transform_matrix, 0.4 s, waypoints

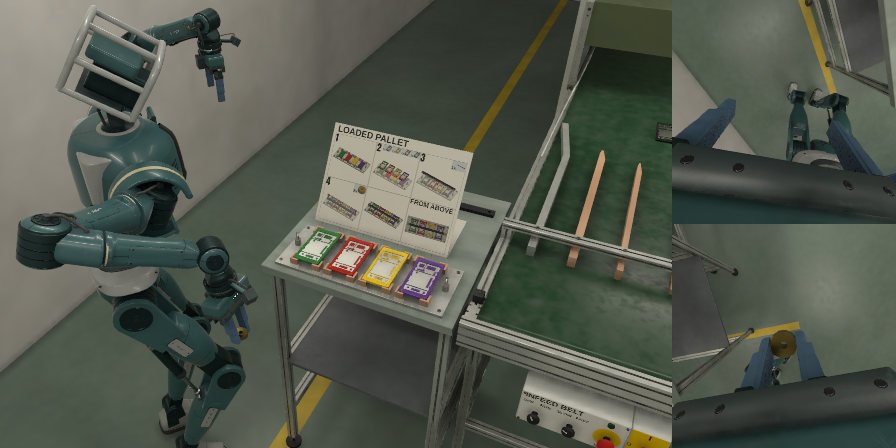R 147 -501 141, 12 -15 -98, -76 -64 0, 27. L 342 304 331, -1 0 -100, 0 -100 0, 110. Base. Camera -25 -1419 1121, 32 73 -60, 91 -41 -1
right matrix: 0.632 -0.765 0.125 0.147 -0.749 -0.644 -0.155 -0.501 0.199 0.005 -0.980 0.141; gripper: 0.027
left matrix: 1.000 0.000 -0.007 0.342 0.000 -1.000 -0.004 0.304 -0.007 0.004 -1.000 0.331; gripper: 0.110
base: 0.000 0.000 0.000

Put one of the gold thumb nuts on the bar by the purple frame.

right matrix: 0.633 -0.765 0.122 0.148 -0.749 -0.644 -0.155 -0.502 0.198 0.007 -0.980 0.141; gripper: 0.000
left matrix: 1.000 0.000 -0.007 0.343 0.000 -1.000 -0.004 0.304 -0.007 0.004 -1.000 0.331
base: 0.021 0.041 -0.250
